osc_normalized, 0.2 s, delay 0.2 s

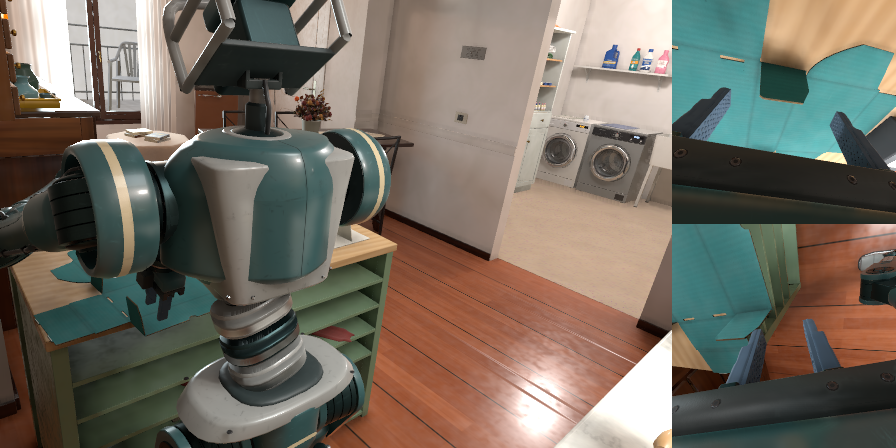R 302 61 101, 26 3 -96, -96 -9 -27, 42. L 609 99 107, 18 -19 -97, 98 14 15, 110. Base. Camera -579 383 663, 69 -63 -36, -65 -76 10

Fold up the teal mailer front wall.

[0.005, 0.008, -0.037, 0.000, 0.000, 0.000, 0.23, -0.001, -0.004, -0.053, 0.000, 0.000, 0.000, -1.00, 0.000, 0.000, 0.000]
